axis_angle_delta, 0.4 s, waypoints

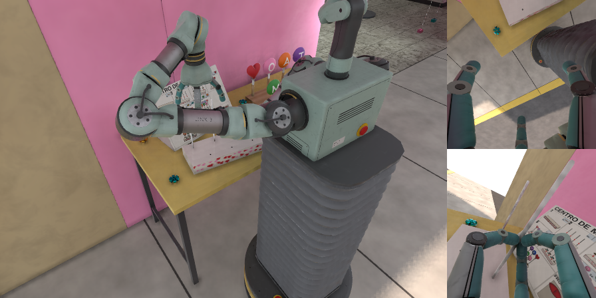R 513 156 173, 38 92 0, 92 -38 0, 4, tips 0 -13 132, 7 5 133, -7 5 133. L 242 340 469, 0 0 -100, 0 -100 0, 142, tips 0 82 147, 71 -41 147, -71 -41 147. Base. Camera -475 684 988, 65 -38 -66, -54 -84 -4

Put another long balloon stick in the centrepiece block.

right position: 0.1 -0.1 -2.6; rotation: 0.09 0.87 -0.48 0.5; gripper: 0.0; thumb: 0.0 0.3 -0.2; index: -0.4 -0.3 -0.4; middle: 0.4 -0.3 -0.4
left position: 0.0 0.0 0.0; rotation: 0.98 0.04 -0.17 0.2
base: 0.0 0.0 -0.1
